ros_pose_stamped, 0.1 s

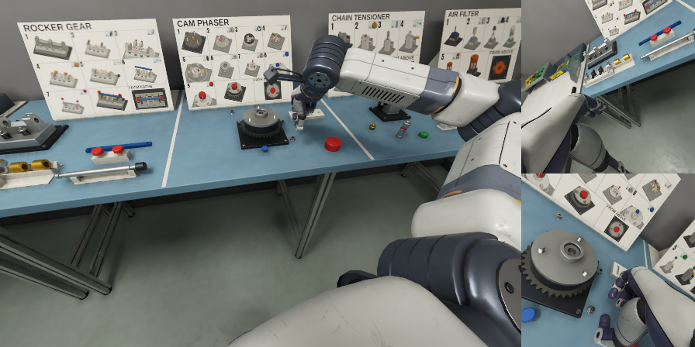R 511 -395 62, 0 0 -100, 87 -49 0, 15, tips 17 25 106, 18 66 107, 7 43 74, -10 40 66, -22 39 60. L 399 400 164, 0 0 -100, -100 0 0, 96, tips 15 12 123, 21 -106 124, 4 -106 125, -13 -107 122, -28 -104 102. Base. Head -31 46. Camera 119 -41 383, 60 -35 -72, -51 -86 0
right_pose: {position: {x: 0.5115, y: -0.3952, z: 0.0616}, orientation: {x: -0.862, y: -0.506, z: 0.002, w: 0.001}}
right_gripper: {position: 0.0149}
right_thumb: {thumb_x: 0.0171, thumb_y: 0.0248, thumb_z: 0.1064}
right_index: {index_x: 0.0179, index_y: 0.0660, index_z: 0.1071}
right_middle: {middle_x: 0.0066, middle_y: 0.0435, middle_z: 0.0742}
right_ring: {ring_x: -0.0096, ring_y: 0.0404, ring_z: 0.0656}
right_little: {little_x: -0.0216, little_y: 0.0388, little_z: 0.0595}
left_pose: {position: {x: 0.3994, y: 0.4000, z: 0.1645}, orientation: {x: 0.707, y: -0.707, z: 0.000, w: 0.001}}
left_gripper: {position: 0.0960}
left_thumb: {thumb_x: 0.0151, thumb_y: 0.0120, thumb_z: 0.1231}
left_index: {index_x: 0.0211, index_y: -0.1057, index_z: 0.1242}
left_middle: {middle_x: 0.0040, middle_y: -0.1062, middle_z: 0.1253}
left_ring: {ring_x: -0.0125, ring_y: -0.1069, ring_z: 0.1215}
left_little: {little_x: -0.0281, little_y: -0.1044, little_z: 0.1022}
base: {forward: 0.0000, left: 0.0000, turn_left: 0.000}
head: {pan: -0.532, tilt: 0.801}

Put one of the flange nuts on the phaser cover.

right_pose: {position: {x: 0.5115, y: -0.3952, z: 0.0455}, orientation: {x: -0.856, y: -0.518, z: 0.000, w: 0.002}}
right_gripper: {position: 0.0127}
right_thumb: {thumb_x: 0.0172, thumb_y: 0.0276, thumb_z: 0.1064}
right_index: {index_x: 0.0180, index_y: 0.0655, index_z: 0.1070}
right_middle: {middle_x: 0.0066, middle_y: 0.0434, middle_z: 0.0737}
right_ring: {ring_x: -0.0097, ring_y: 0.0405, ring_z: 0.0652}
right_little: {little_x: -0.0212, little_y: 0.0389, little_z: 0.0591}
left_pose: {position: {x: 0.3996, y: 0.3998, z: 0.1644}, orientation: {x: 0.707, y: -0.707, z: 0.000, w: 0.001}}
